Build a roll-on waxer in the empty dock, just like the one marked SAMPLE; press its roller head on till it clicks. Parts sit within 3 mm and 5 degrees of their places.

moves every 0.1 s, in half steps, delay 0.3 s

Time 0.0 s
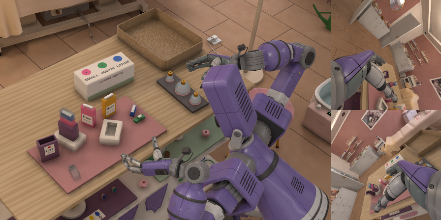C544 R550832641417529452458523588096t515488623i521606624m504606625r487607622e658838681 L500841548450507586582473550096t515512623i521394624m504394625r487393622e534894481

hold
R500498500 L500496500
R502490499e507488495 L502490499e506488498
R504478498e511474491 L504478498e509480496
R504468498e512462488 L504468498e509470496
R502462499e512454488 L502462499e513460495
R500452500e512448486 L500452500500500500500e516450491
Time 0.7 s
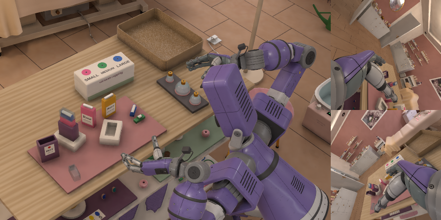C544 R550828641417529452458523588096t515488623i521606624m504606625r487607622e659836680 L500838547450507586582473550096t515512623i521394624m504394625r487393622e535891480

R502446499501500502500e512446486 L500446500e519444488
R500450500e511448489 L502450499e516448491
R500452500e509446490 L500452500e514450492
R500458500e507448491 L500458500e511456495
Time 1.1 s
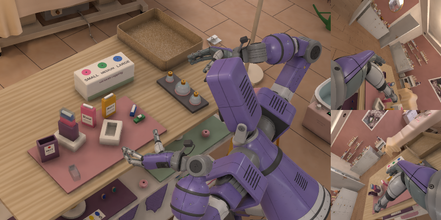C544 R551820640417529452458523588096t515488623i521606624m504606625r487607622e662825677 L501829547450507586582473550096t515512623i521394624m504394625r487393622e538881478

R500456500e507450491 L500458500e509456496
R500454500e507450491 L500454500501500502500e511454495
R500454500e507450491 L500452500e510452493
R500458500e506452493 L500458500e509456496
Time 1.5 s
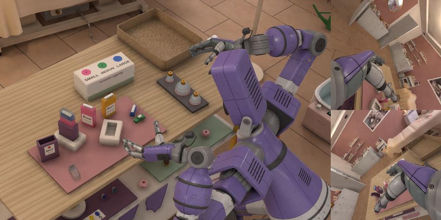C544 R551810640417528452457522588096t515488623i521606624m504606625r487607622e663815675 L501820547450507586582473550096t515512623i521394624m504394625r487393622e540871477

R500456500e506452493 L500456500e509454496
R500454500e505452491 L498456501e510450493
R498458501e505454491 L500456500e508452494
R498460501e504456494 L500460500e507456497
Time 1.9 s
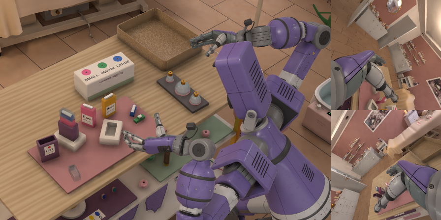C544 R551800640417528452457522588096t515488623i521606624m504606625r487607622e665805674 L501809548450506586583474550096t515512623i521394624m504394625r487393622e543861475

R500458500e504456494 L500458500e508454494
R500456500e504456494 L500458500e507454497
R500458500e504456494 L500458500e507456497
R500458500e504454494 L500458500e507454497
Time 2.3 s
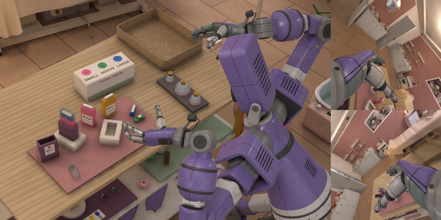C544 R550792640417528452457522588096t515488623i521606624m504606625r487607622e666795672 L501801548450506586583474550096t515512623i521394624m504394625r487393622e545851474

R500456500e506452493 L500456500e510450493
R501456502e505452491 L500456500e508452494
R501454502e505452491 L499454498e508448494
R500456500e504452494 L500456500e509450496
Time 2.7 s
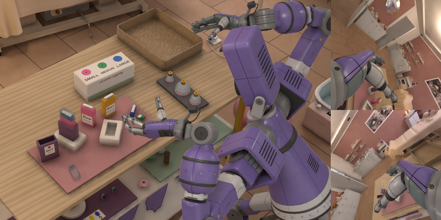C544 R550782640417528452457522588096t515488623i521606624m504606625r487607622e666786671 L501791548450506586583474550096t515512623i521394624m504394625r487393622e546842473

R500456500e503450492 L500456500e509450496
R498460501e505450491 L498460501e504458498
R498468501e506450493 L498468501e497468503
R498480501499500498500e504458494 L498480501499500498500e494482507
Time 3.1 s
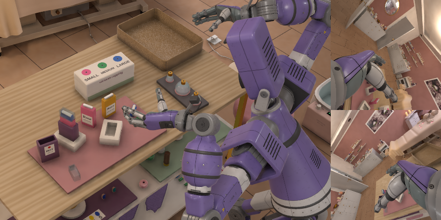C544 R550774640417528452457522588096t515488623i521606624m504606625r487607622e667776669 L501783548450506586583474550096t515512623i521394624m504394625r487393622e548832472

R496490502 L498490501
L498500501
L500500500
hold
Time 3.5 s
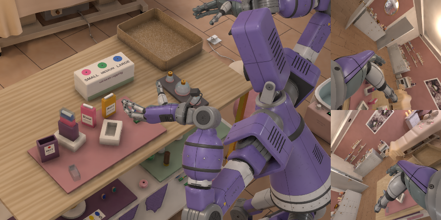C544 R550769641417529452458523588096t515488623i521606624m504606625r487607622e668767668 L500779548450507586582473550096t515512623i521394624m504394625r487393622e548827473

hold
hold
B500501501
B501504502
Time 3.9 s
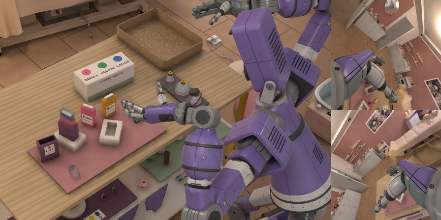C544 R550769641417529452458523588096t515488623i521606624m504606625r487607622e668768668 L500779548450507586582473550096t515512623i521394624m504394625r487393622e548827473

B502509505
B504514508
B505519511
B506523513
B506526515
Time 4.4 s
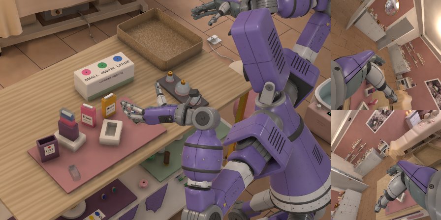C544 R546769636418529451456523587096t515488623i521606624m504606625r487607622e665768666 L498779542448507585581473552096t515512623i521394624m504394625r487393622e547827469

B507530517
B508534519
B509536521
B510538522
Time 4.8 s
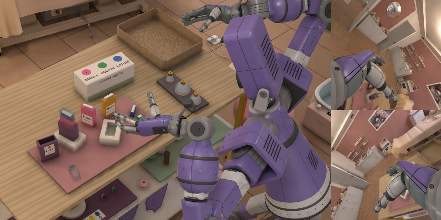C544 R536769624420529447452523585096t515488623i521606624m504606625r487607622e654768659 L492778528445507583579473555096t515512623i521394624m504394625r487393622e545827457

B510538522
B509539522
B509540523
B509539522
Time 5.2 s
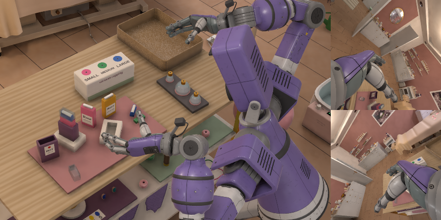C544 R525769607423529443448523582096t515488623i521606624m504606625r487607622e639768648 L486779509440507580576473559096t515512623i521394624m504394625r487393622e542827440

B509537521
B509536521
B508534520
B508531518
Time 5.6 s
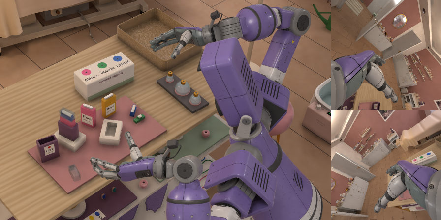C544 R511769585427529438442523578096t515488623i521606624m504606625r487607622e624768636 L480779484435507575571473565096t515512623i521394624m504394625r487393622e541827422

B507527515
B506523513
B505519511
R503500504 B504516509
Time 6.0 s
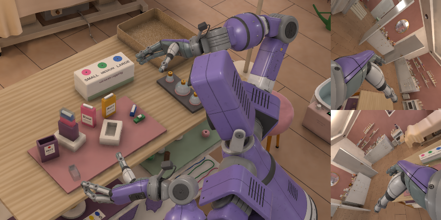C544 R504769570430529434439523576096t515488623i521606624m504606625r487607622e612768625 L477779468431507572568473568096t515512623i521394624m504394625r487393622e541827407

B502510506
B501505503
hold
hold
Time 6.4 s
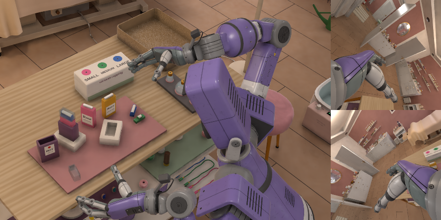C544 R499769562432529433437523574096t515488623i521606624m504606625r487607622e607768619 L475779459429507570567473569096t515512623i521394624m504394625r487393622e541827399

hold
hold
hold
hold
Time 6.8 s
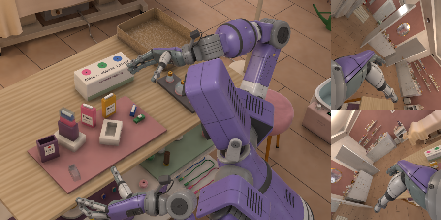C544 R500769562432529433436523574096t515488623i521606624m504606625r487607622e607768619 L475779459429507570567473570096t515512623i521394624m504394625r487393622e541827399

hold
Rm500498500
Ri498500500m500481499r500489501
Ri496500500m500456485r500458494
Ri495500500m502446462r502437467
Rm502460457r503450448
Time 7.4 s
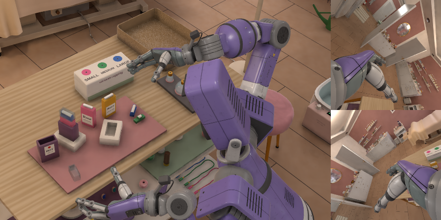C544 R499769562432529433436523574096t515488623i521606624m504604625r487606622e607768619 L475779459429507570567473570096t515512623i521394624m504394625r487393622e541827399

Ri498500500m502483470r502479458
Rr501497480
Rm500499494r500499493
Rm500500495r500500495
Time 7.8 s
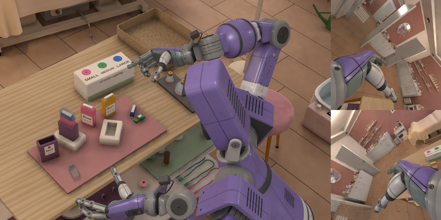C544 R499769562432529433436523574072t515488623i516604624m506545585r490540580e607768619 L475779459429507570567473570096t515512623i521394624m504394625r487393622e541827399

E490503
E465512
E431523
E398534
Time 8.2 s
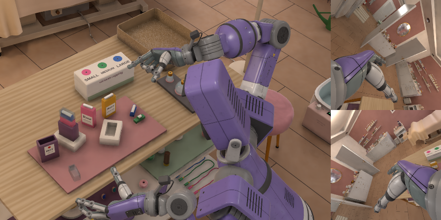C544 R499769562432529433436523574072t515488623i515606624m506543575r490539567e607768619 L475779459429507570567473570096t515512623i521394624m504394625r487393622e541827399

E380541
E379541
E397535
E431523
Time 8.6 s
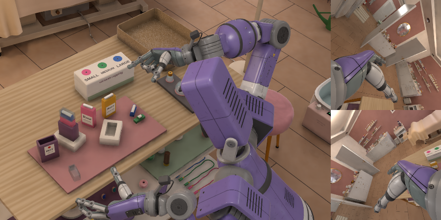C544 R499769562432529433436523574072t515488623i515606624m506543574r490540566e607768619 L475779459429507570567473570096t515512623i521394624m504394625r487393622e541827399

hold
hold
hold
hold
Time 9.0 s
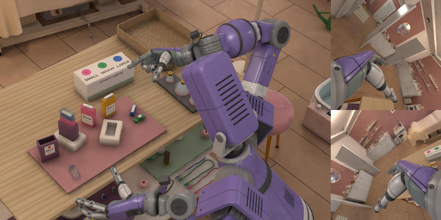C544 R499769562432529433436523574072t515488623i515606624m506543574r490540566e607768619 L475779459429507570567473570096t515512623i521394624m504394625r487393622e541827399

hold
hold
R498498524499502502500
R491494553496504505500
R486492588492504509500
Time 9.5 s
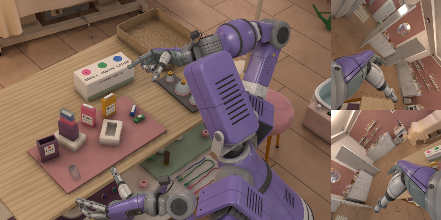C544 R499769562432529433436523574072t515488623i515606624m506543574r490540566e607768619 L475779459429507570567473570096t515512623i521394624m504394625r487393622e541827399

R482492611491506511500
R478498624491508511500
R477502625492508509500
R474508623492508509500
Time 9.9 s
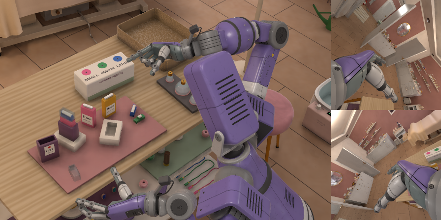C544 R497768578429522433437523574072t515488623i515606624m506543574r490540566e606778628 L475779459429507570567473570096t515512623i521394624m504394625r487393622e541827399

R472518626492506509500
R467534619494506508500
R464548614496506505500
R457566600
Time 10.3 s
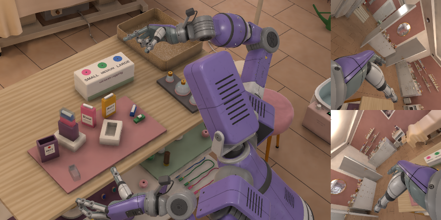C544 R492768600425514435439523576072t515488623i515606624m506543574r490540566e602797639 L475779459429507570567473570096t515512623i521394624m504394625r487393622e541827399

R451578585498500499500e416640518
R442594568501498496500e436608504
R440600554504498495500e467570495
R440602533507494495500e474552494
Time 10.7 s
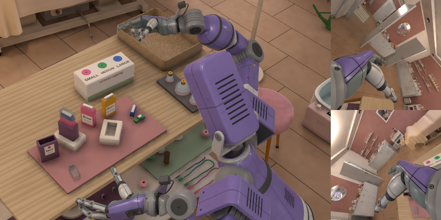C544 R485779623423510436440523576072t515488623i515606624m506543574r490540566e588824646 L476778459429507570567473570096t515512623i521394624m504394625r487393622e541827399

R436608522509492492500e472544492
R434610507512490492500
R433610495513488490500
R437606481516486490500
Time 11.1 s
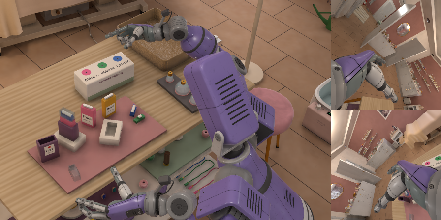C544 R471803633427516433437523574072t515488623i515606624m506543574r490540566e581836645 L475778459429507570567473570096t515512623i521394624m504394625r487393622e541827399

R438604471521486491500
R439604458523484491500
R439602451525480490500
R440600444526478491500
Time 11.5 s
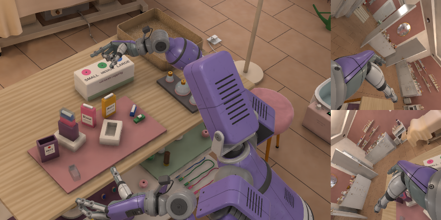C544 R458826630436529429431519570072t515488623i515606624m506543574r490540566e571845641 L475779459429507570567473570096t515512623i521394624m504394625r487393622e541827399

R444598439531478492500
R448594435535476493500
R451594432539472491500
R452594427543470492500
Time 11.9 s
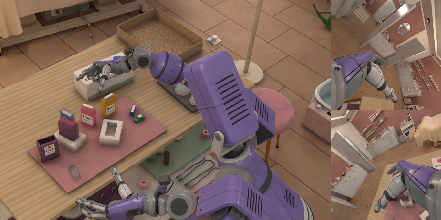C544 R447845620447544427423512563072t515488623i515606624m506543574r490540566e559853635 L475779459429507570566473570096t515512623i521394624m504394625r487393622e541827399

R454590424549468495500
R457586427556464496500
R458580432562460498500
R460568445565458498500
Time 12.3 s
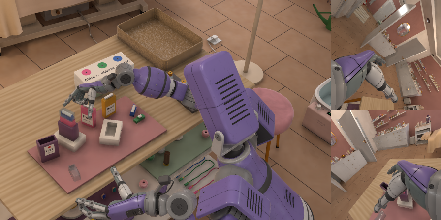C544 R438865606465567434412500548072t515488623i515606624m506543574r490540566e547857627 L475779459429507570566473570096t515512623i521394624m504394625r487393622e541827399

R465556457565460501500
R468540470567462502500
R469526481566464503500
R464508490567464505500
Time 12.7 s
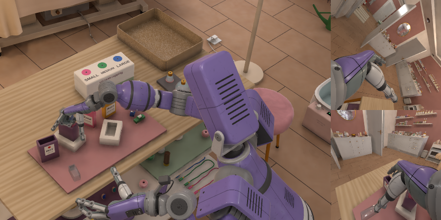C544 R430881594482591462402488517072t515488623i515606624m506543574r490540566e534855618 L475779459429507570566473570096t515512623i521394624m504394625r487393622e541827399

R463496500569464506500e460464473
R461482509570464507500e463460476
R462476517567466507500e468462476
R462482520564468508500
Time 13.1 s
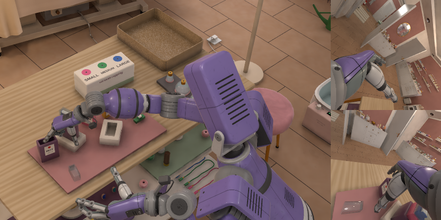C544 R422886592483598509403485480072t515488623i515606624m506543574r490540566e525850611 L475779459429507570566473570096t515512623i521394624m504394625r487393622e541827399

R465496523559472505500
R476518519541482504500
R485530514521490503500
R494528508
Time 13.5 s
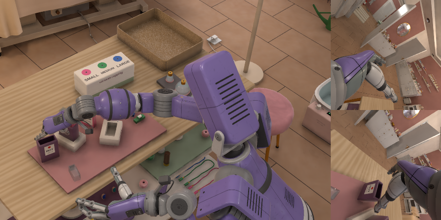C544 R415882597474586543410495456072t515488623i515606624m506543574r490540566e519844606 L475779459429507570567473570096t515512623i521394624m504394625r487393622e541827399

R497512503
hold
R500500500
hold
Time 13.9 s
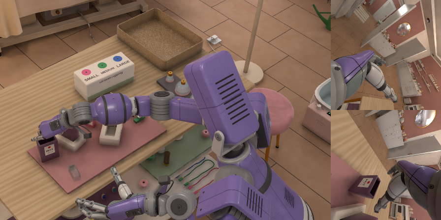C544 R412887600469579553414500450072t515488623i515606624m506543574r490540566e518845604 L475779459429507570567473570096t515512623i521394624m504394625r487393622e541827399

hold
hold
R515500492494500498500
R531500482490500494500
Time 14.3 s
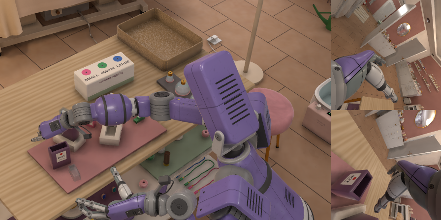C544 R411887600469579553414500450072t515488623i515606624m506543574r490540566e518845604 L475779459429507570567473570096t515512623i521394624m504394625r487393622e541827399

R546502474482500490500
R550500469481502489500
R543500474482502490500
R530500481488500492500
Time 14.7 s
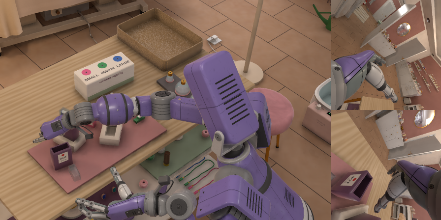C544 R416887597471582549414500450072t515488623i515606624m506543574r490540566e521846608 L475779459429507570567473570096t515512623i521394624m504394625r487393622e541827399

R515500492494500495500
R507500495495500496500
hold
hold
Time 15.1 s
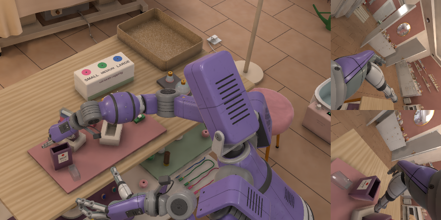C544 R424887592477589540413500450072t515488623i515606624m506543574r490540566e524848612 L475779459429507570567473570096t515512623i521394624m504394625r487393622e541827399

hold
R502526504500498500500t500501500i500499500
R503552505t500506502i500494502m500500499r500500499
R502562504500498500500t500502500i500499500m500500501r500501500
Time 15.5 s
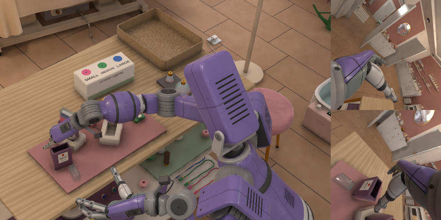C544 R424887592478589539413500450072t515488623i515606624m506543574r490540566e524848612 L475779459429507570567473570096t515512623i521394624m504394625r487393622e541827399

R499546502t500505501i500495501m500500501
R500528500t500506500i500495500e500504500
Rt500507501e500498503
Rt500505500i500505499r500499500
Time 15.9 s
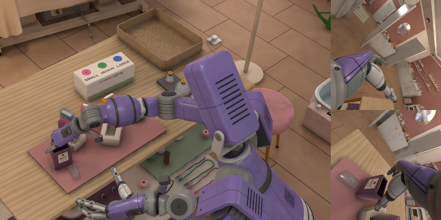C544 R424896592477590538414500449066t515492624i515601625m506543574r490540566e526852611 L475779459429507570567473570096t515512623i521394624m504394625r487393622e541827399

Rt500505500
hold
Rt500505500i500503499
Rt500505500
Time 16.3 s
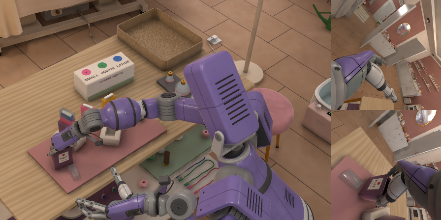C544 R424899592477589538414500449056t515499625i515597626m506543575r490540566e526852611 L475778459429507570567473570096t515512623i521394624m504394625r487393622e541827399

hold
Ri500498500m500500499
Rt500511500i500490502m500500497r500501498
Rt500520499i500482503r500500497
Rt501524498i501482502m500500497r500500497
R500496500t501525499m500500497r500500497
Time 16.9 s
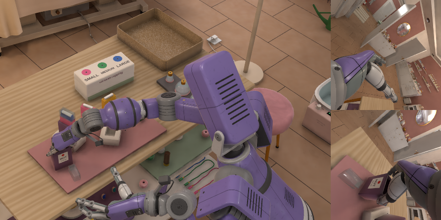C544 R424899592477589538414500449051t515504624i515597626m506543573r490540566e526852611 L475779459429507570567473570096t515512623i521394624m504394625r487393622e541827399

R500474500m500500497r500500497
R503448505500498500500t501524499m500500497r500500497
R520422520500488500500i499487501m500500497r500501497
R543420539500474500500
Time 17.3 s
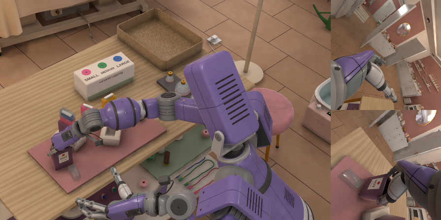C544 R425898592477589538414500449050t515503625i516593627m506543570r490540562e526851611 L475779459429507570567473570096t515512623i521394624m504394625r487393622e541827399

R569440567500460500500m500500497r500501497
R589474584498450499500
R599496593500444497500t502526498m500500497r500501498
R600498596498440499500
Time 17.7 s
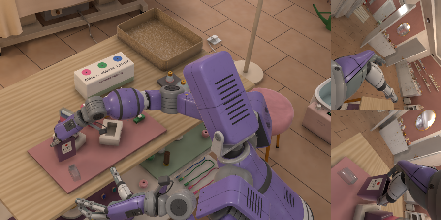C544 R432882600471589535424500435051t515502625i515592627m506544566r490541558e533845623 L475779459429507570567473570096t515512623i521394624m504394625r487393622e541827399

R598500594498440499500m500501498r500501499
R597500596498442499500
R594502593500444500500
R586506584500448500500
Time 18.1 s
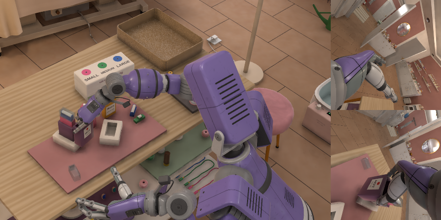C544 R449882616461589522451500413051t516502624i515592627m506544563r490542556e552843636 L475779459429507570567473570096t515512623i521394624m504394625r487393622e541827399

R560516556498464499500
R534524531498480499500
R512522513500492497500
R505512504
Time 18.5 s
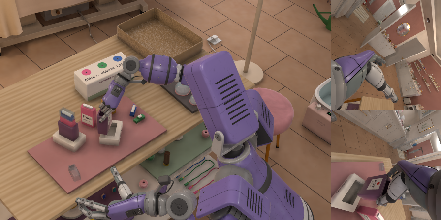C544 R467882633455589507486500401051t516502624i515592627m506545562r490543556e560842640 L475778459429507570567473570096t515512623i521394624m504394625r487393622e541827399

R502504501
R502500501
hold
Rt500526499i501489501
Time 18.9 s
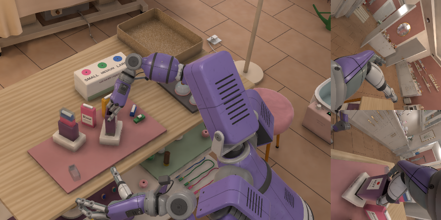C544 R470886635455589503492500400051t516502624i515592627m506545562r490543556e560843639 L475779459429507570567473570096t515512623i521394624m504394625r487393622e541827399

R500500500
R500506497500500503500
R501514496500500506500
R501520496e510500503
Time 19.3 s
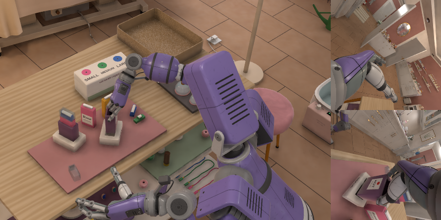C544 R470886635456590504492500400051t516502624i515592627m506545562r490543556e560843639 L475779459429507570567473570096t515512623i521394624m504394625r487393622e541827399

R501524498
R500526500
R500528500
R500528500
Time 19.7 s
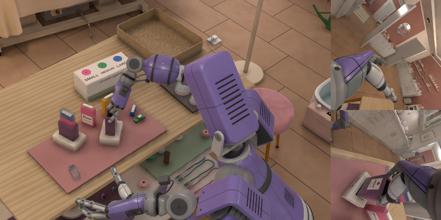C544 R470889635453588504492500400051t515502625i516592627m506545562r490543556e561843640 L475779459429507570567473570096t515512623i521394624m504394625r487393622e541827399

R500520500
R500510500
hold
hold
